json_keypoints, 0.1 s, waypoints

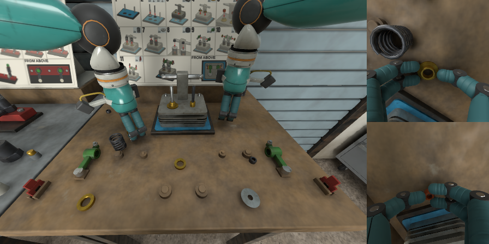R 493 -128 26, 0 0 -100, -96 28 0, 5, tips 0 -12 129, 12 9 131, -12 10 131. L 449 146 0, 0 0 -100, 77 64 0, 24, tips 0 22 130, 12 -20 130, -12 -19 131. Base. Head 0 40. Camera 193 0 250, 77 0 -64, 0 -100 0
{"right": {"points": [492.9, -128.0, 145.7, 504.9, -131.5, 25.7, 481.4, -124.5, 25.6], "thumb": [0.0, -12.0, 129.1], "index": [11.5, 8.9, 130.8], "middle": [-11.5, 10.4, 130.9]}, "left": {"points": [448.9, 145.6, 119.7, 465.6, 160.2, -0.3, 431.9, 132.1, -0.3], "thumb": [0.0, 21.8, 129.8], "index": [11.5, -19.5, 130.3], "middle": [-11.5, -18.8, 130.8]}, "base": [0.0, 0.0, 0.000], "head": [-0.001, 0.696]}

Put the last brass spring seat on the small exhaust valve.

{"right": {"points": [493.6, -129.2, 145.4, 503.0, -130.9, 25.3, 483.8, -125.2, 25.4], "thumb": [0.0, -7.9, 126.7], "index": [11.5, 4.2, 128.5], "middle": [-11.5, 3.5, 126.9]}, "left": {"points": [449.2, 146.8, 119.6, 465.3, 160.3, -0.4, 432.8, 132.6, -0.3], "thumb": [0.0, 21.8, 128.8], "index": [11.5, -18.5, 130.3], "middle": [-11.5, -17.8, 129.8]}, "base": [0.1, -0.1, 0.000], "head": [0.006, 0.695]}
